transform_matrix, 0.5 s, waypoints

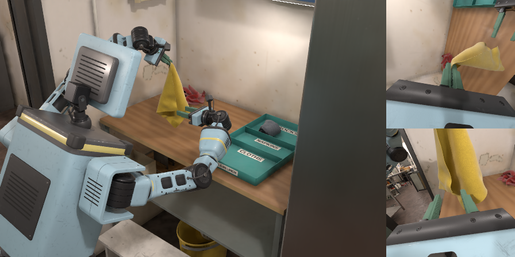R 655 13 171, -4 100 -7, 100 4 0, 47. L 673 115 371, 75 0 -66, -66 0 -75, 2. Base. Camera -555 -1113 969, 66 58 -47, 66 -75 0
right matrix: -0.002 0.999 -0.044 0.655 0.073 0.044 0.996 0.013 0.997 -0.001 -0.073 0.171; gripper: 0.047
left matrix: 0.004 -0.664 0.748 0.673 -1.000 -0.001 0.004 0.115 -0.001 -0.748 -0.664 0.371; gripper: 0.002
base: 0.000 0.000 0.000

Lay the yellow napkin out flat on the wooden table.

right matrix: -0.001 0.999 -0.046 0.653 0.074 0.046 0.996 0.064 0.997 -0.002 -0.074 0.168; gripper: 0.041
left matrix: 0.003 -0.663 0.749 0.673 -1.000 -0.001 0.003 0.115 -0.001 -0.749 -0.663 0.371; gripper: 0.000
